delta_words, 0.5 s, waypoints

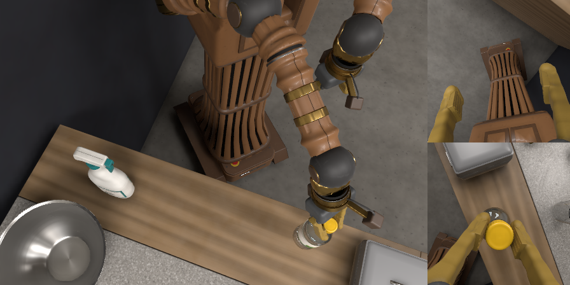R 251 735 113, 23 92 -33, -82 0 -57, 25. L 261 690 400, 0 100 0, -91 0 -42, 100. Camera 970, 1 93 38, 100 -1 0

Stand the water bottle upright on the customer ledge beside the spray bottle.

R left 48 up 4 away 11 ccw 20 close 25 L right 0 tipaway 0
